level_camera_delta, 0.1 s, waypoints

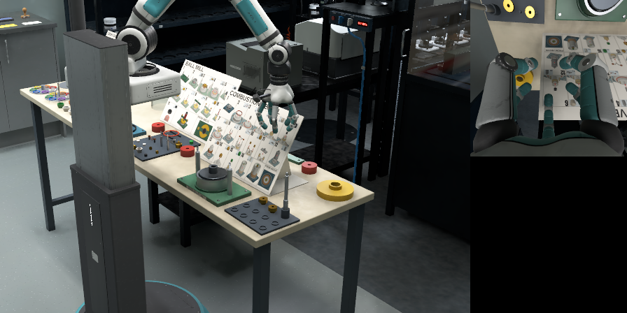R 150 754 2027, 1 100 2, 25 -2 97, 68, tips 0 -42 147, 40 -13 147, 25 34 147, -25 34 147, -40 -13 147. Base. Camera 1855, 0 40 92, 100 -1 0

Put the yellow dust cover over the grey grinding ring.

R513495488500500500501t500500500i499501500m500500500r500500500l500500500 B500500500
